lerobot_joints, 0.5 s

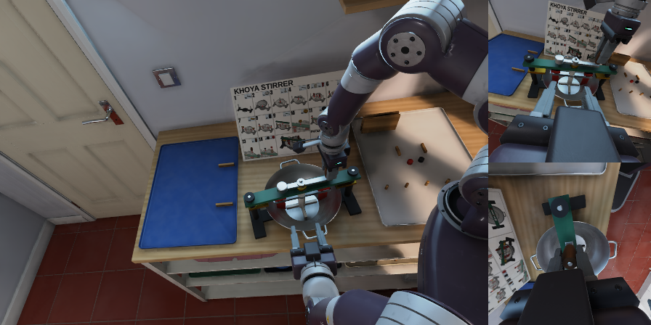R joints 28 17 42 102 0 19 126, 343 -340 202, 0 0 -100, -44 90 0, 27. L joints -26 12 84 71 -50 -58 11, 381 -131 228, 29 -87 -40, -95 -32 0, 51. Torso joints 906. Base. Camera 339 147 937, 29 -52 -80, -95 -26 -18
{"right_j1.pos": 28.0, "right_j2.pos": 17.4, "right_j3.pos": 41.7, "right_j4.pos": 102.5, "right_j5.pos": -0.4, "right_j6.pos": 18.5, "right_j7.pos": 126.1, "right_grip.pos": 29, "left_j1.pos": -26.1, "left_j2.pos": 12.2, "left_j3.pos": 83.5, "left_j4.pos": 71.1, "left_j5.pos": -50.4, "left_j6.pos": -57.7, "left_j7.pos": 10.9, "left_grip.pos": 54, "t1.pos": 905.7, "forward.pos": 0.0, "left.pos": 0.0, "turn_left.pos": 0.0}

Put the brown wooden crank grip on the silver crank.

{"right_j1.pos": 27.9, "right_j2.pos": 18.8, "right_j3.pos": 42.4, "right_j4.pos": 101.7, "right_j5.pos": -0.4, "right_j6.pos": 17.2, "right_j7.pos": 126.1, "right_grip.pos": 0, "left_j1.pos": -26.1, "left_j2.pos": 12.2, "left_j3.pos": 83.5, "left_j4.pos": 71.1, "left_j5.pos": -50.4, "left_j6.pos": -57.7, "left_j7.pos": 10.9, "left_grip.pos": 54, "t1.pos": 905.7, "forward.pos": 0.1, "left.pos": 0.0, "turn_left.pos": 0.0}
